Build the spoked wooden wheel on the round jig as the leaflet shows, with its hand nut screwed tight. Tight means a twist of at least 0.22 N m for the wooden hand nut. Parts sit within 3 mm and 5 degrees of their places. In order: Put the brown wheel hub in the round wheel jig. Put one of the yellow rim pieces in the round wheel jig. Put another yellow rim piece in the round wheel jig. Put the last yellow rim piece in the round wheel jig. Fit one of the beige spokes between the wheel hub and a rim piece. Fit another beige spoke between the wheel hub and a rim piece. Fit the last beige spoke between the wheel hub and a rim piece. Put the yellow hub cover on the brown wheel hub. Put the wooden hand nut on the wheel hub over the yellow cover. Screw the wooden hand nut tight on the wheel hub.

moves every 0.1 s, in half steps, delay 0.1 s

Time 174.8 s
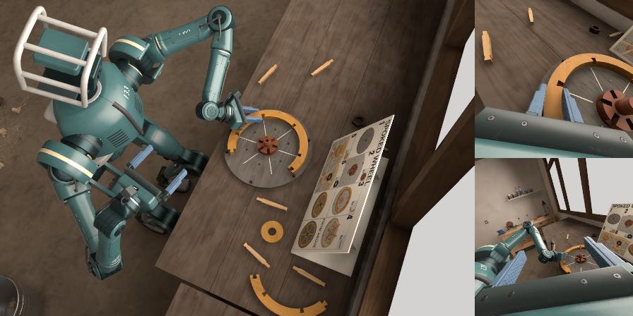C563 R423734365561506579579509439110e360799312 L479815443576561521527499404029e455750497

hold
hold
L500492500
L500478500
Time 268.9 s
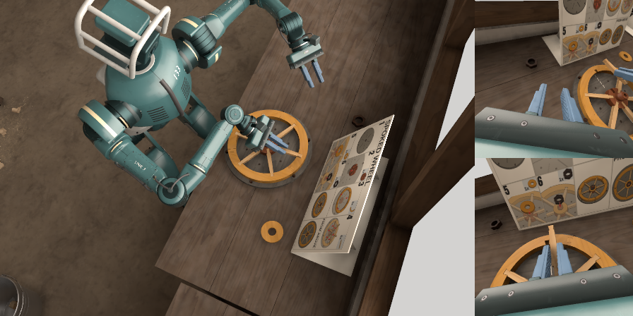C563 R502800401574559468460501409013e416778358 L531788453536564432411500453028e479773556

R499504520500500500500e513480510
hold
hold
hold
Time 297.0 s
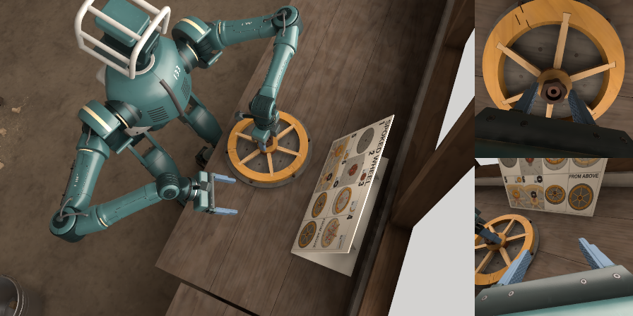C563 R462788356579561504504500400091e347760331 L486808413500600500540500591057e509744484

L500500500500392498500
L500500500500392498500
L500500500498392500500e496484501
L500498500498394500500
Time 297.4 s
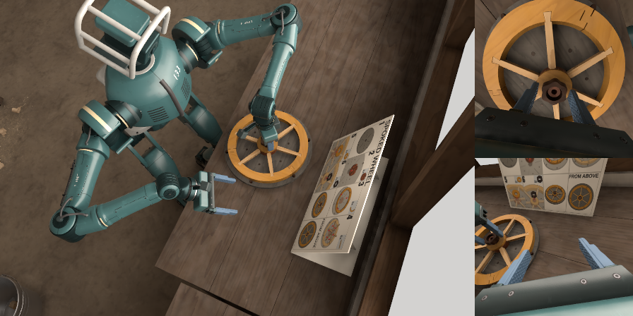C563 R462788356579561504504500400091e347760331 L486808413500600501461500592057e508742483

L500498500500394500500
L500500500500394500500
L500500500500392500500e494484499
L500500500500392498500
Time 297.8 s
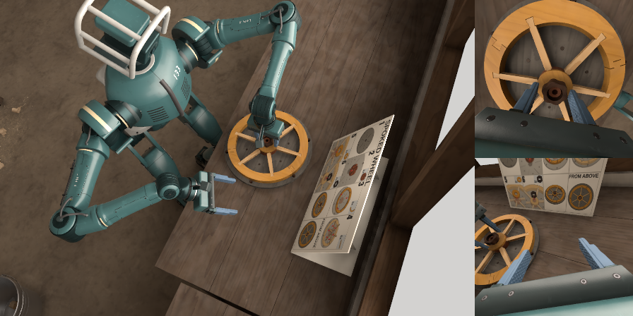C563 R462788356579561504504500400091e347760331 L486808413500600500407500536057e508739483

L500500498498394498500
L500500500498394500500e492480499
L500500500500394500500
L500498500500392500500
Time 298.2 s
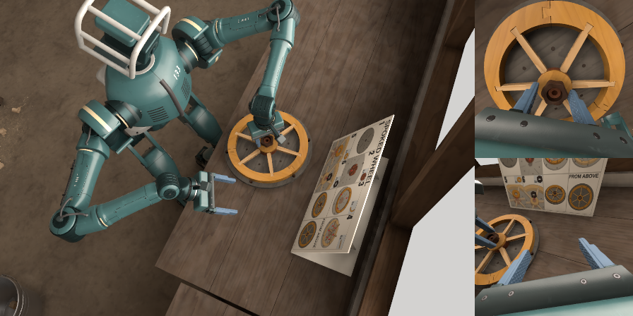C563 R462788356579561504504500400091e347760331 L486808413500600500409500458057e506735483

L500498500498392500500
L500498500500392500500e490478498
L500500500500394500500
L500500500500394500500
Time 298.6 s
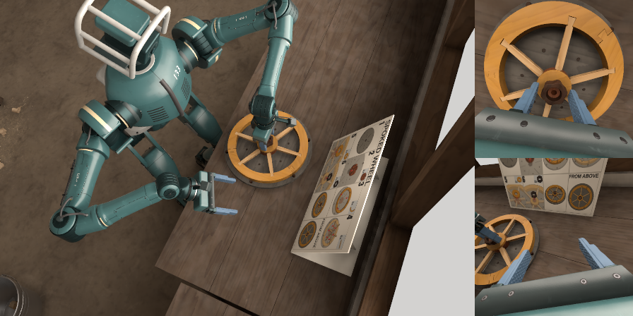C563 R462788356579561504504500400091e347760331 L486807412500600500468500405057e504731482

L500500500500394500500
L500498498500400498500e485474494
L500498500500438500500
L500500500500478500500
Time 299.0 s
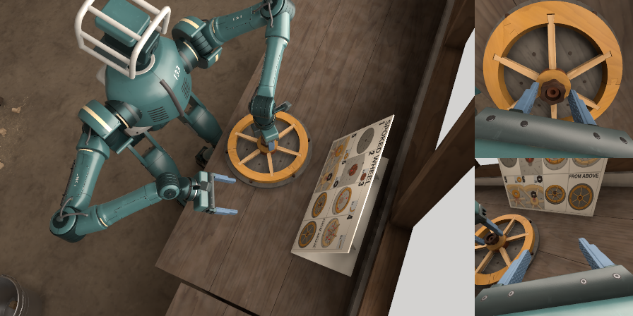C563 R462788356579561504504500400091e347760331 L486807412500600500540500408057e502726481

hold
L500500500500500500460
L500500500500500500460
L500500500500502500460
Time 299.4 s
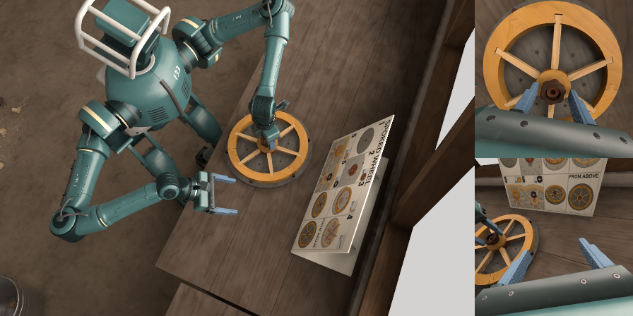C563 R462788356579561504504500400091e347760331 L486807413500600500544500410051e501725481

L500500500500502500460
L502500498500500500490
L502500498500500500490
L502500498498508500490
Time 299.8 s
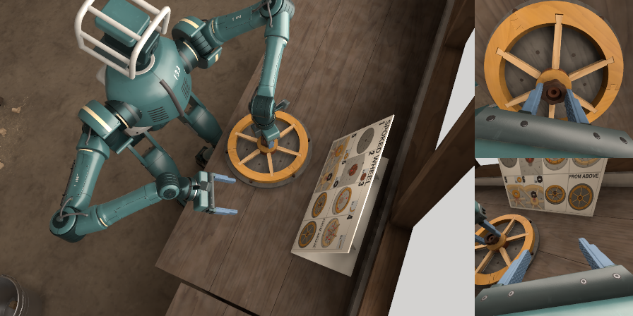C563 R462788356579561504504500400091e347760331 L486807413500600501544501410041e501725481

L502502498498546500500
L502502498500586500500
L502502498500606500500
L502502500500608500500e510518504
